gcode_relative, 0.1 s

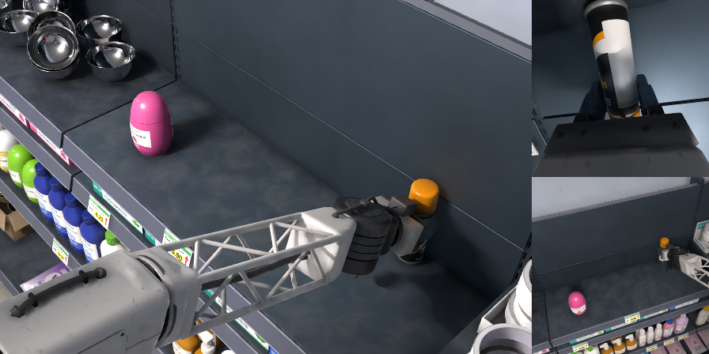R 813 26 104, 91 0 -43, 0 100 0, 47. Camera 43 -408 956, 51 54 -67, 74 -68 2

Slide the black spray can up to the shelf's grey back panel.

G91 G1 X-0.3 Y-12.1 Z-0.8 A0.0 B0.0 C0.0 S41.0
